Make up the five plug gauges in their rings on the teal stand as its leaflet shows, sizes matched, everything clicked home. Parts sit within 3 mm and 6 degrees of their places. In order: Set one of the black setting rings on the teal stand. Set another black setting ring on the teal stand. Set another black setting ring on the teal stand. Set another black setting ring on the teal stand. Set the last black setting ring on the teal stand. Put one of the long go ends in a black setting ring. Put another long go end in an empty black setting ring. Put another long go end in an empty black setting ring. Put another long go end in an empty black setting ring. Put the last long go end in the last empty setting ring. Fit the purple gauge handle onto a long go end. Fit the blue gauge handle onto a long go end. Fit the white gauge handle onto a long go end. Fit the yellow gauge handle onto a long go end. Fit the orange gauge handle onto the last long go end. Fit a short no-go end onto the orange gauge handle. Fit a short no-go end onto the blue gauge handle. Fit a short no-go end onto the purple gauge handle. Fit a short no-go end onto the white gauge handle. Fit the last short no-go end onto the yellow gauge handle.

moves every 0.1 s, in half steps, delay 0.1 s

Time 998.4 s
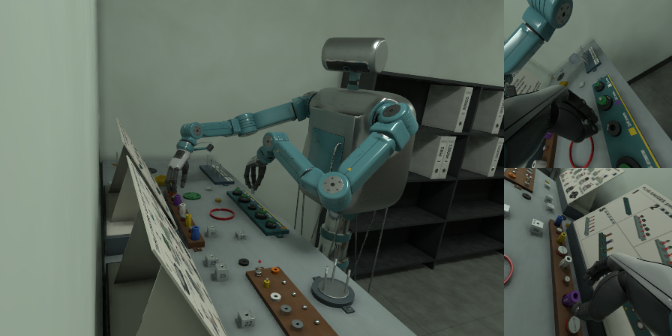C515 R443606545500600500463500407046t515516624i524577625m507578626e500553619 L514602555500600500563500422003t514462624i523448625m506441625e570576482

L501532509
L501516502
hold
hold
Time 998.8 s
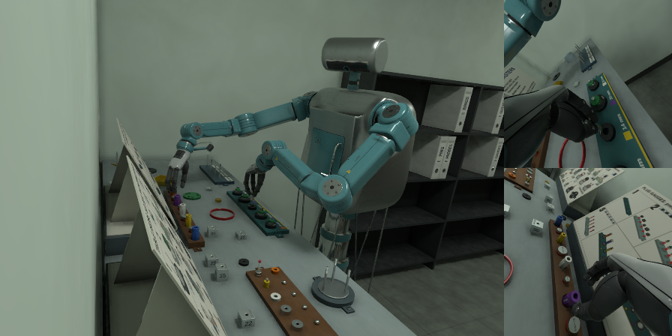C515 R443606545500600500463500407046t515516624i524577625m507578626e500553619 L514609557500600500562500421003t514462624i524448625m506441625e572579484

L500500500
hold
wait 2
R500518500t500506500i500495500m500495500 L503512501
R500536500 L505524501
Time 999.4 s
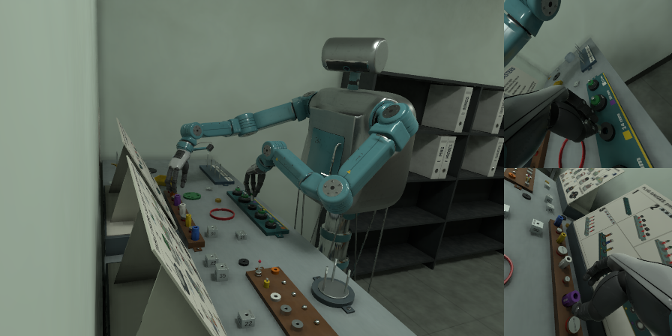C515 R443606545500600500463500407046t515516624i524577625m507578626e500553619 L514609557500600500562500422003t514462624i524448625m506441625e572579484

R500548500i500495500m500494500 L505528501
R500548500t500504500i500495500m500494500 L503522501
R501534502t500504500i500495500m500494500 L502516499
R500516500i500495500m500494500 L500512500
